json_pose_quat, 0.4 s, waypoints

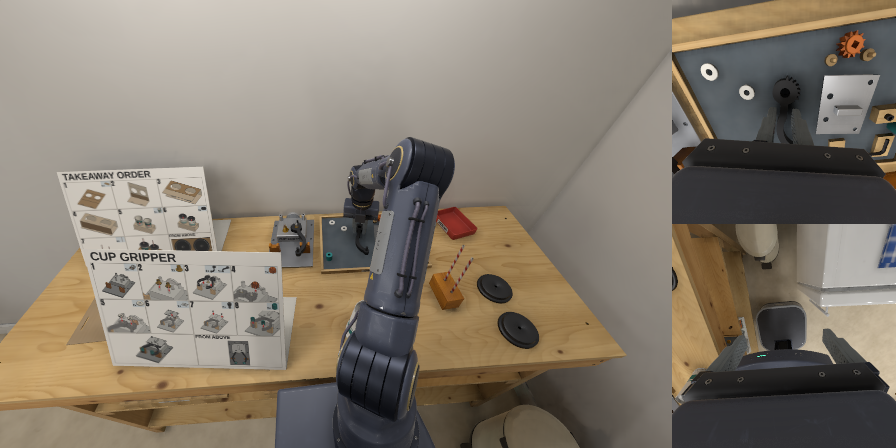R 374 -49 254, 0 0 -100, 0 -100 0, 110. L 127 691 39, 0 0 -100, 97 -26 0, 21. Base. Head 84 45. Camera -20 83 687, 7 70 -71, 99 -11 0
{"right": {"position": [0.374, -0.049, 0.254], "rotation": [0.001, 1.000, 0.000, -0.001], "gripper": 0.110}, "left": {"position": [0.127, 0.691, 0.039], "rotation": [0.001, -0.793, -0.609, -0.001], "gripper": 0.021}, "base": [0.000, 0.000, 0.000], "head": [1.464, 0.784]}

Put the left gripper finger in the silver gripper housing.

{"right": {"position": [0.374, -0.050, 0.254], "rotation": [0.000, 1.000, 0.000, 0.000]}, "left": {"position": [0.128, 0.691, 0.027]}}
